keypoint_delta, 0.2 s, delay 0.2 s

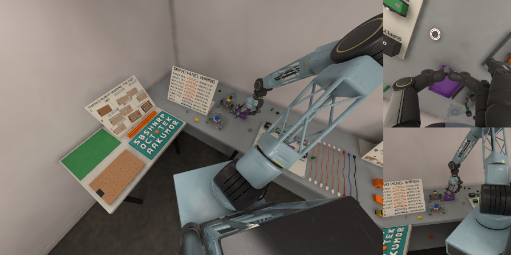R 439 768 646, 1 100 1, -100 1 9, 4, tips 0 -16 159, 30 97 175, 0 11 160, -30 98 175. Base. Camera 872, 0 83 56, 100 0 0

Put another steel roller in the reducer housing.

R389493490494501500502500498t500506496i500498501m500490495r500497501 B500500500
